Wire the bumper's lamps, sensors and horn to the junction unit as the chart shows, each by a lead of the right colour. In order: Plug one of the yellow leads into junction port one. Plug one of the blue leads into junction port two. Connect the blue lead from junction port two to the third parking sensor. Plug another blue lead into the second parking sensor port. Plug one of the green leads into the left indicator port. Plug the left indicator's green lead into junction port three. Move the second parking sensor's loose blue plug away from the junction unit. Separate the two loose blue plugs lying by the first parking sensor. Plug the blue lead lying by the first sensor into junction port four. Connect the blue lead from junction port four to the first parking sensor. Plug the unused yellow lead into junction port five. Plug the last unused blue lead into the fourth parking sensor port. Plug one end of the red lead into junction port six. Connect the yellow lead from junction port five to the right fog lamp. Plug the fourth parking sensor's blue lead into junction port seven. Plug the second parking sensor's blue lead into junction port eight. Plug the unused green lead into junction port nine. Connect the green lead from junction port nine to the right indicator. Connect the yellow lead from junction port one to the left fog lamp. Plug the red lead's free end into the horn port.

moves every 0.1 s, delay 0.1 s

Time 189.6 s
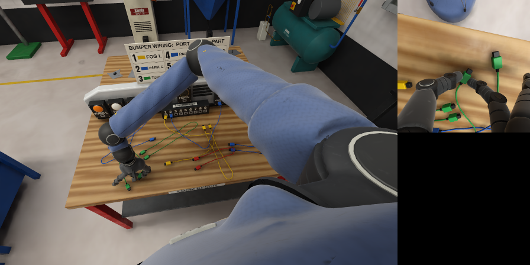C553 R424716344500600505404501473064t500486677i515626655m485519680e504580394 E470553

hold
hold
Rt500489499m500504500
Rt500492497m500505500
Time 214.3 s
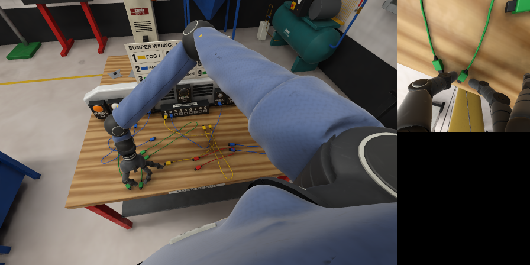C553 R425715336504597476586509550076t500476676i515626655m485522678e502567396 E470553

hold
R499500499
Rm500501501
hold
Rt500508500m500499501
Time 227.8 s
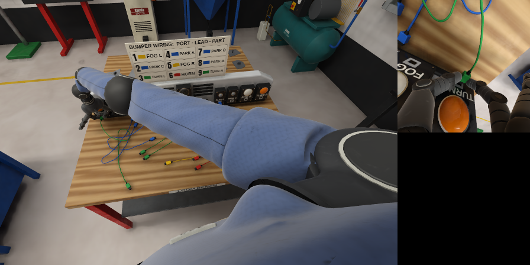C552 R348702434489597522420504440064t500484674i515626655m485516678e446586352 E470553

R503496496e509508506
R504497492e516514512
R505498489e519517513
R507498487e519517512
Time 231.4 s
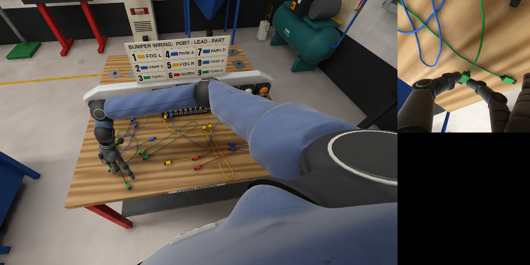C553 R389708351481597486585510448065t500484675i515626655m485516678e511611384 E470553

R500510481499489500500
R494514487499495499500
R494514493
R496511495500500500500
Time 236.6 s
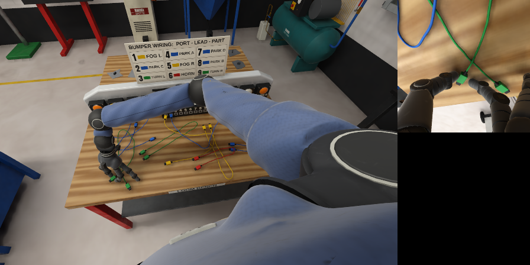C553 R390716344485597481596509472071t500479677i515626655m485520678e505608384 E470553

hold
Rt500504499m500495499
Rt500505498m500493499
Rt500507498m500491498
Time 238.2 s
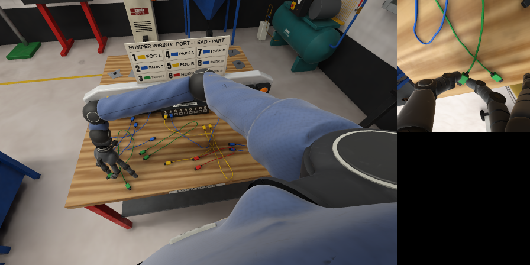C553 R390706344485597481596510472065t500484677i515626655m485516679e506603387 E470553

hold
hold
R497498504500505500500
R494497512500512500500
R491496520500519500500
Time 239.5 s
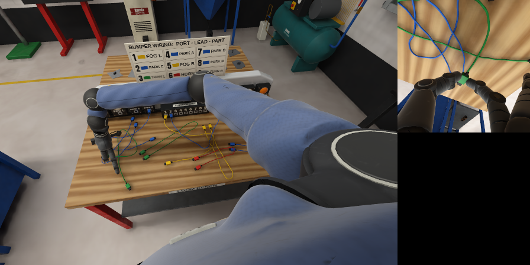C553 R378702369477597496548507413064t500484677i515626655m485516679e505605385 E470553

R485494530501528500500
R485494529501528500500
R485494529501529500500
R485494530501529500500
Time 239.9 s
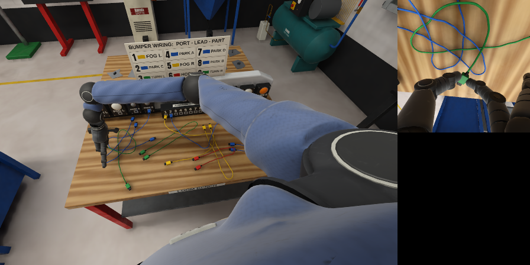C553 R372700382478597505508507401064t500484677i515626655m485516679e499604383 E470553

R485493530500528500500
R485494529500528500500
R485494529501529500500
R484494529501528500500
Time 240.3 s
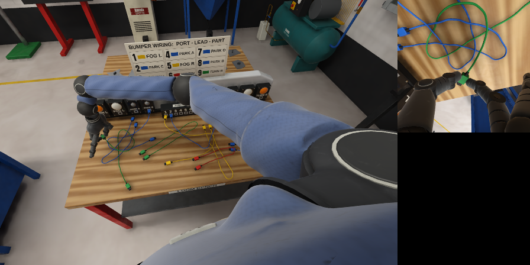C553 R366698396482598513466506406064t500484677i515626655m485516679e490603379 E470553

R485493530501528500500
R485494529501527500500
R486496528501524500500
R489502527501517500500
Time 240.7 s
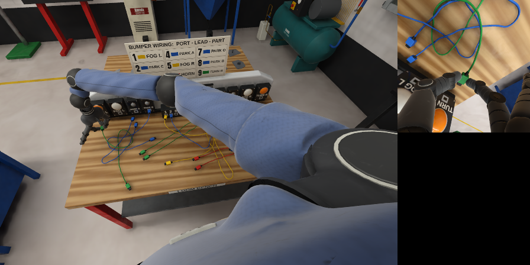C553 R360696410489598519431506428064t500484677i515626655m485516679e476599373 E470553

R492508527501511500500
R494511525
R496510521502501500500
R498506512
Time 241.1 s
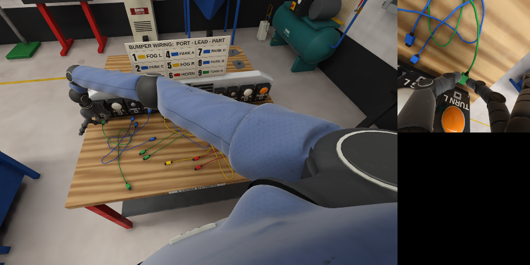C553 R356700422493598520419506442064t500484677i515626655m485516679e462593365 E470553

hold
hold
hold
hold
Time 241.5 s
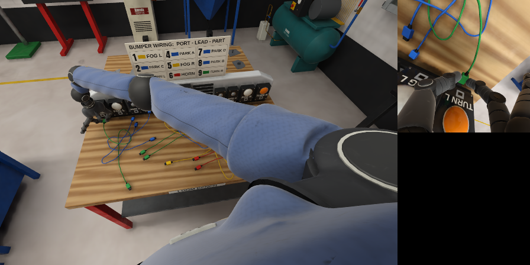C553 R355702425493598521419507442064t500484677i515626655m485516679e459592363 E470553

hold
R501498497
R501498496
hold
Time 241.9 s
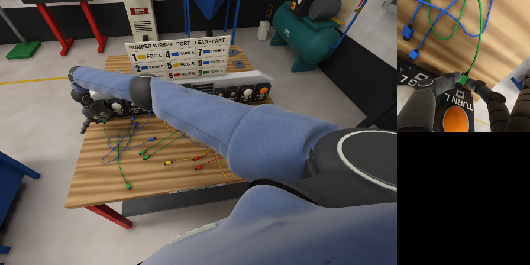C553 R355702425493597521419507442064t500484677i515626655m485516679e460593363 E470553

R501498497
hold
hold
R495497501501500500500
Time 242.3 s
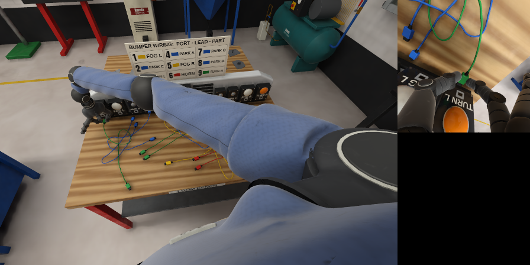C553 R355702425493597521419507442064t500484677i515626655m485516679e460593364 E470553

R489497505502499500500
R486496506502499500500
R488496506503500500500e463486467
R492495506e476491477
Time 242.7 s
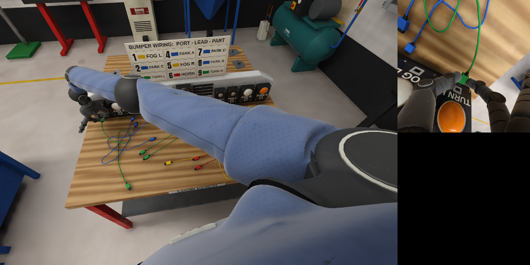C553 R350701428493597523420508441064t500484677i515626655m485516679e451589356 E470553

R501499505e487495487
hold
hold
hold
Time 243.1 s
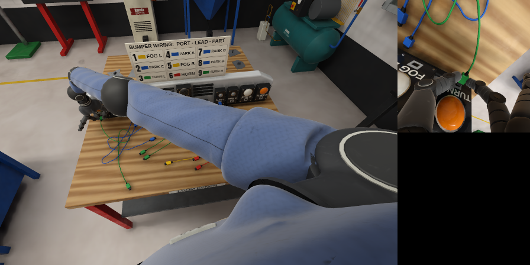C553 R349701431493597524419509441064t500484677i515626655m485516679e444586350 E470553

hold
hold
hold
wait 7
R504497496e501502501
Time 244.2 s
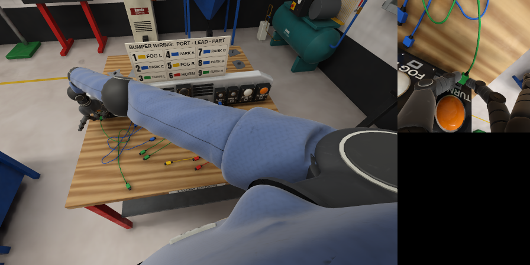C553 R349701431493597524419509441064t500484677i515626655m485516679e445586350 E470553

R504497496500500499500e502503501
Re501502500
hold
hold
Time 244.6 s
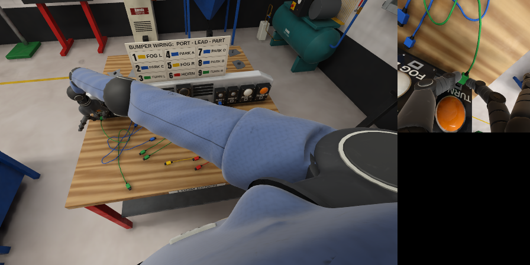C553 R349701431494597524420510441064t500484677i515626655m485516679e445587351 E470553

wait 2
R502497503501500501500e495496496
R501497508e500500501
R502497505e505504505
Rt500501500m500498499
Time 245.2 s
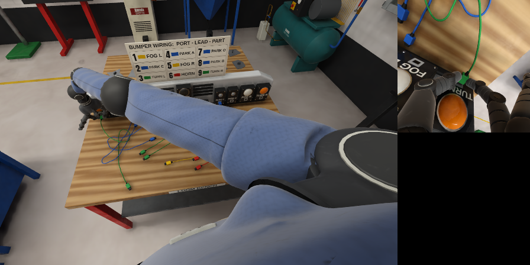C553 R349701433493597524420509441064t500484677i515626655m485516679e445586351 E470553

Rt500499500m500497498
Rm500495497
Rm500493496
Rt500489500m500498497
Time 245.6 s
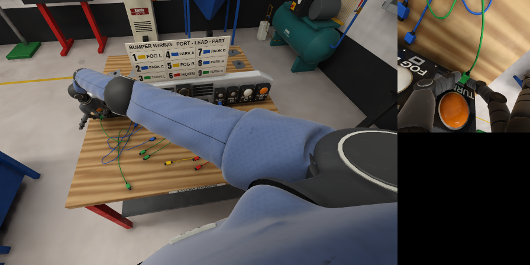C553 R348701434493597525419509441066t500483677i515626655m485517678e446587352 E470553

Rt500489499m500501499
Rt500491498m500504501
Rt500490499m500507503
Rt500490500m500504502
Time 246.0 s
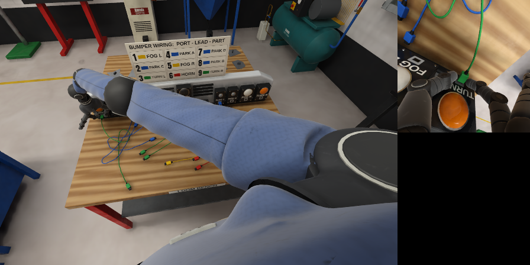C553 R348701434493597525419509442075t500474676i515626655m485517677e446587351 E470553

Rt500492501m500501501
Rt500497502
Rt500503503m500498500
Rm500499500
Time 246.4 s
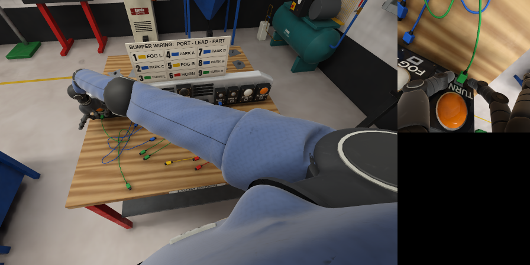C553 R348701434494597525419510442083t500468676i515626655m485520679e446587351 E470553

hold
hold
Rt500500501
Rt500500501
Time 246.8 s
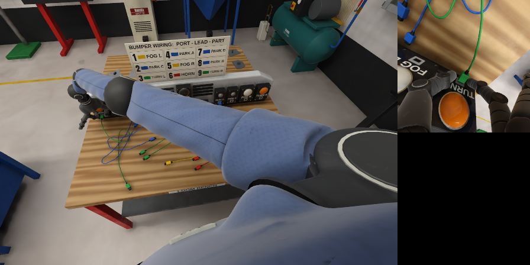C553 R348701434493597525419510442078t500472678i515626655m485519679e446587352 E470553

R503497497
R503493494t500500501e508507507
R504491490
R506495487499497500500
R506499485499495499500m500501500e510512505
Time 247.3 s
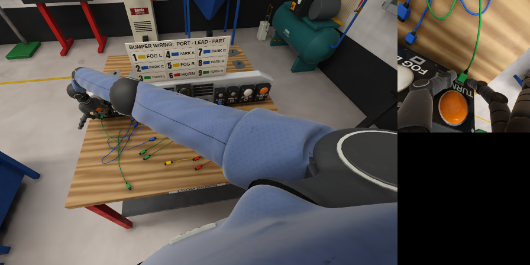C553 R349700433494597525419510442078t500472679i515626655m485519679e450590354 E470553

R504501488499494498500e502507499
R503503491499493497500m500501499
R501503492500491497500
R501503493500491497500e490497491
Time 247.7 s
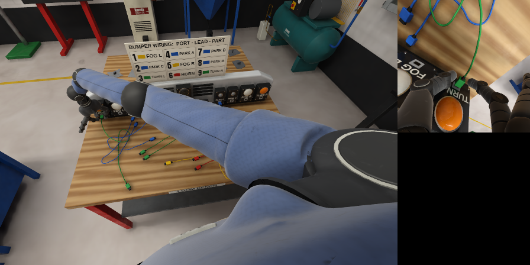C553 R350701429494597523425511435078t500472680i515626655m485520679e453594356 E470553

R503504494500492497500e491497492
R502503494500493497500e491498491
Re493498493
R502499496
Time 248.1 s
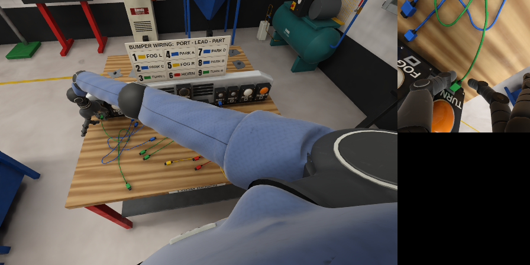C553 R350703427496597523434514426078t500472680i515626655m485520678e452595354 E470553

R502498497501499500500
R502498497
hold
hold
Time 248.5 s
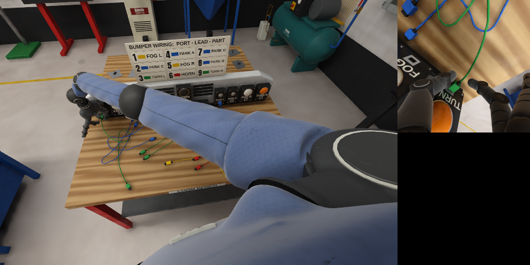C553 R350704427496597523436515425078t500472680i515626655m485520678e452596354 E470553

hold
R502497497
R503497497
R503497497
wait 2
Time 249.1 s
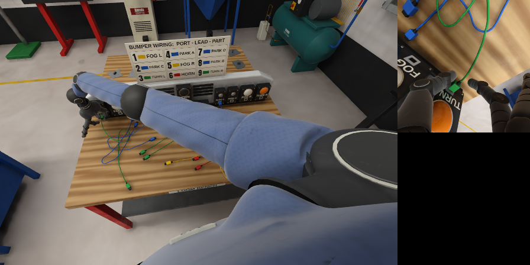C553 R350704427496597523436515425078t500472680i515626655m485520678e453597355 E470553

Rt500515498m500492501
hold
Rt500513497m500491500
hold
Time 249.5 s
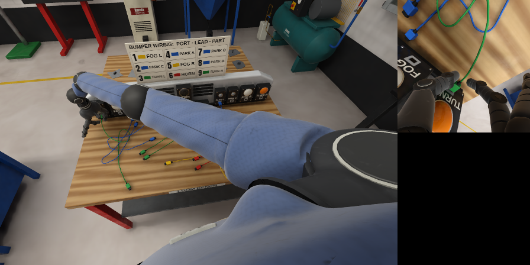C553 R350704427496597523436515425065t500483678i515626655m485515679e453597355 E470553

hold
hold
hold
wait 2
R501496500
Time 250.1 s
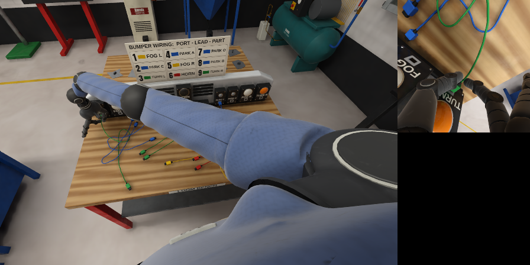C553 R350704427496597523436515425058t500488677i515626655m485510678e453597355 E470553

R500495504e487487493
R499496508500501500500e485486491
R499497510e487488492
R500496508t500496502e491490495
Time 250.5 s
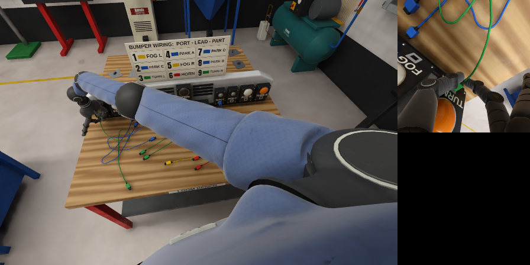C553 R349703430496597522435514425055t500491675i515626655m485512679e450594354 E470553

Rt500493504m500497499
R500496503t500488506m500495498
Rt500485506m500493497
Rt500483505m500491496
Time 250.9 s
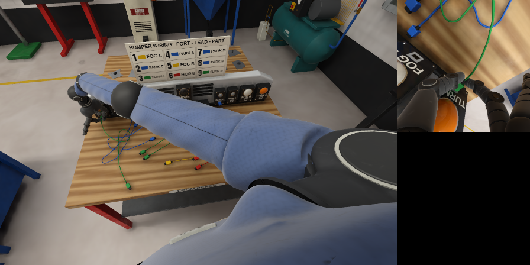C552 R349704431497597522435515425056t500491676i515626655m485512679e448592353 E470553

R500495502t500482505m500491496
R501495495t500482504m500491496e512515506
R504493489t500484503m500493497e524529511
R507484488501498500500t500492500m500498499e524525512
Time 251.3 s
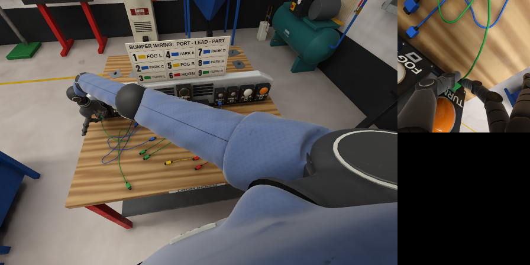C552 R349703430496597523435515426066t500478680i515626655m485506676e451594354 E470553

R507476485500496500500t500508497m500503501e519515510
R511479479499489500500t500513497m500506503
R515490473498481500500t500512498
R519499469498475499500
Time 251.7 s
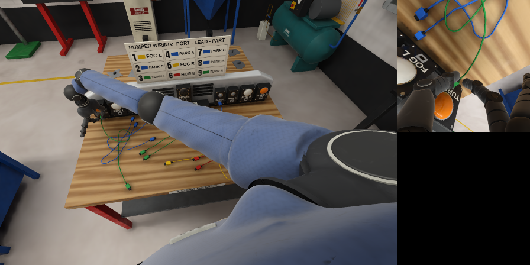C553 R353696422493597523444515419062t500483678i515626655m485509677e463607359 E470553

R519502468497473499500m500501500
R520504468497472498500
R520504468497472498500e524513508
R520503467498472498500t500501500
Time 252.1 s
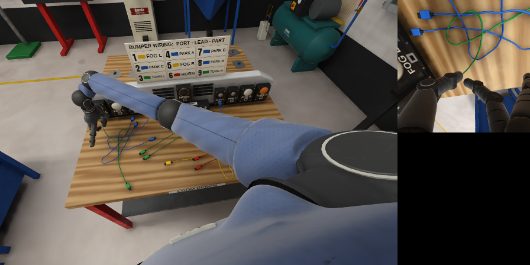C553 R361697409486598517480514403058t500487677i515626655m485510678e477619362 E470553

R519502467498471498500e522505510
R519503467497471498500e522498514
R519502468497472498500e521489520
R519502468498472498500e520486521
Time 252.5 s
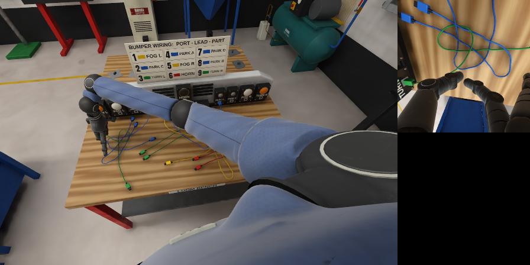C553 R369699396483598509521512403057t500488677i515626655m485510678e489623367 E470553

R520502467498471498500e518484520
R520503467498471497500e516482519
R519503467498472497500e513479519
R519503467498472498500e511476519
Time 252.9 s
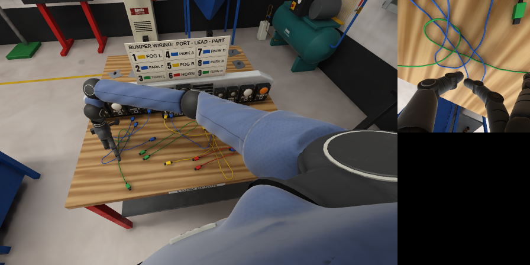C553 R377701383484599501558511420057t500488677i515626655m485510678e498617375 E470553

R519502467498471498500e508474518
R519502467499471498500e504473516
R519502467499472497500e501470515
R519502467499472497500e498467514
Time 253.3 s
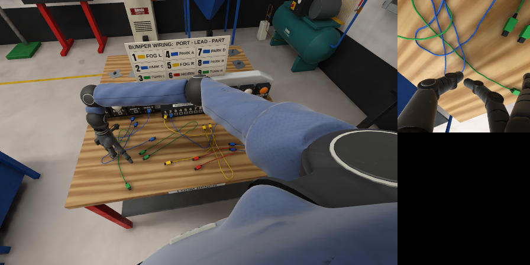C553 R385702369487599495586509450057t500488677i515626655m485510678e502607383 E470553

R519503467499471498500e495465513
R519503466500471498500e492463511
R520503467500472498500e493472507
R520503466500472498500
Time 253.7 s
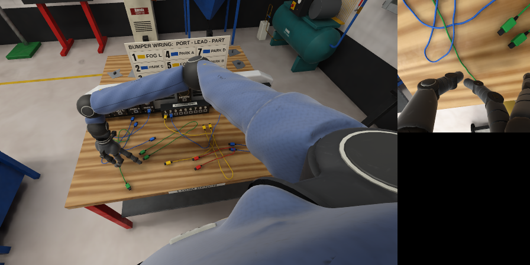C553 R393704356493599492599506489057t500488677i515626655m485510678e501592389 E470553

R520503466500472498500
R518502466501472498500e490490499
R518503467501472498500e484478500
R517503468501473498500e484480499
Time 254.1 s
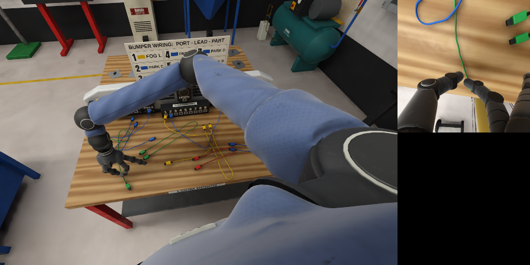C553 R401706342498600492595504530057t500488677i515626655m485510678e498587389 E470553

R516502471501476499500e488489498
R513501477500481499500
R510501484500487499500
R505500491500493499500
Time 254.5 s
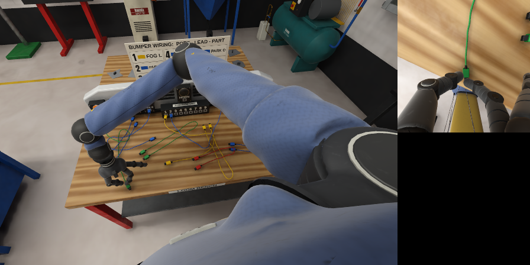C553 R408707332502600493581502559057t500488677i515626655m485510678e493581389 E470553

hold
hold
hold
hold
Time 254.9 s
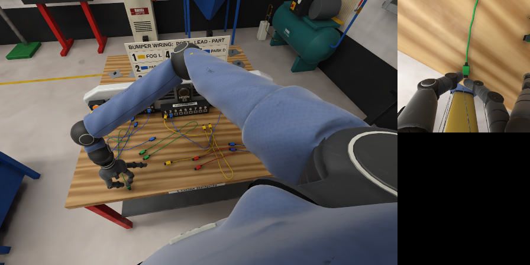C553 R409707331503600493578502562057t500488677i515626655m485510678e492580389 E470553

hold
R499500499
R498500500
R499500500
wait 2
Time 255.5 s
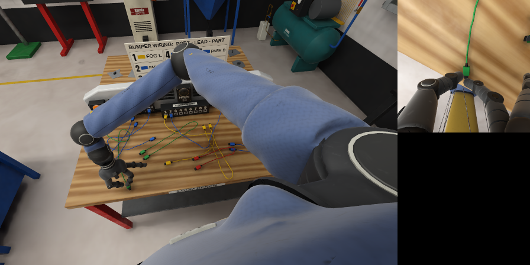C553 R408707331503600493578502562057t500488677i515626655m485510678e491581389 E470553

Rt500494500m500506500
Rt500489499m500508499
Rt500489499m500508499
Rt500489500m500510500
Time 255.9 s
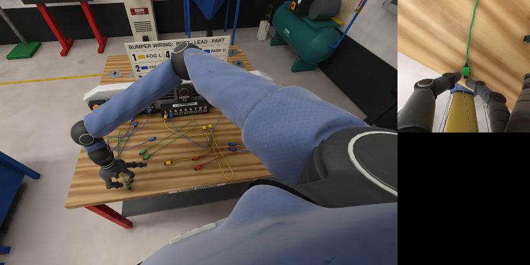C553 R408707331503600493578502562067t500481676i515626655m485516677e491581389 E470553

Rm500510501
hold
Rt500498500
hold
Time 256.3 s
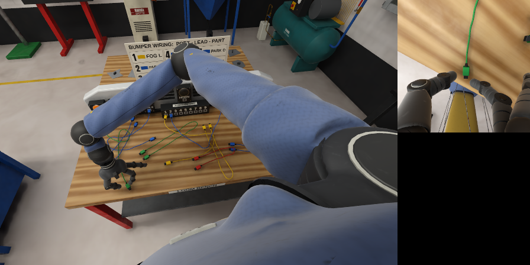C553 R408707331503600493578502562081t500473677i515626655m485526678e491581389 E470553

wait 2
R502506501
R503512503
R503514502
R502513501
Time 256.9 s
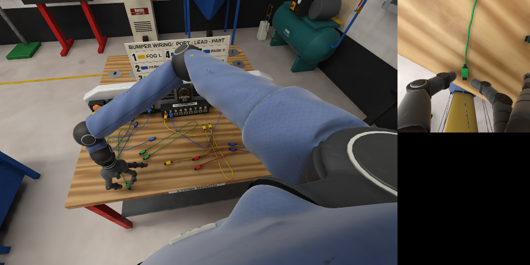C553 R409710332503600493578502562081t500472676i515626655m485526678e492582389 E470553

R501511500
R499507499
R499503498
hold
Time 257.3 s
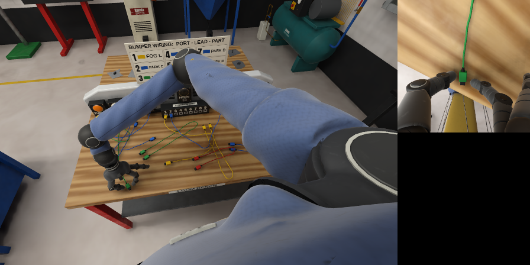C553 R409715333503600493578502562081t500472676i515626655m485526678e492585388 E470553

hold
hold
Rt500512500m500491501
hold
Rm500490500
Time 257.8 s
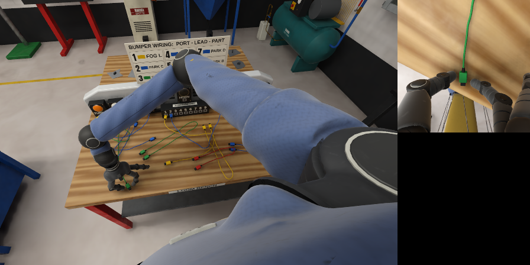C553 R409715332503600493578502562079t500474677i515626655m485525678e492585388 E470553

Rm500490499
Rt500503500m500488498
Rt500505499m500487497
Rt500507498m500486495
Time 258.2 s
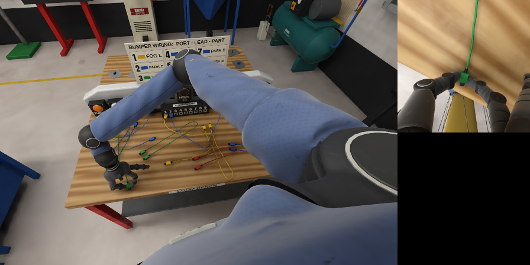C553 R409715333503600493578502562066t500482677i515626655m485516679e492585388 E470553

Rt500509497m500487494
Rt500510496m500489495
Rt500511495m500490495
hold
